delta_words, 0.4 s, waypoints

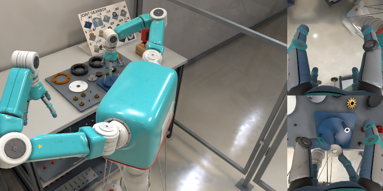R -132 965 1390, 0 100 1, 100 0 3, 26, tips 0 -21 111, 75 0 122, 0 19 111, -77 0 122. L -351 741 777, 0 100 0, 33 0 94, 126, tips 0 73 123, 73 0 123, 0 -73 123, -73 0 123. Base. Camera 1947, 4 64 77, 100 -6 0

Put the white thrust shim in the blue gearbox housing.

R left 1 down 6 close 14t500504498i500500499m500493497r500500500 L right 0 B500500500
